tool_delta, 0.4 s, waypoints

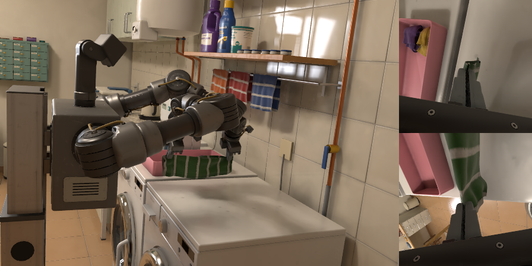R -89 380 1529, -19 79 59, 29 62 -73, 2. L 159 391 1627, 2 81 59, 31 56 -77, 3. Base. Camera 1375, 2 18 98, 100 -8 0

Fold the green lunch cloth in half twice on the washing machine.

R500500500500500500498 L500500500500500500497 B500500499
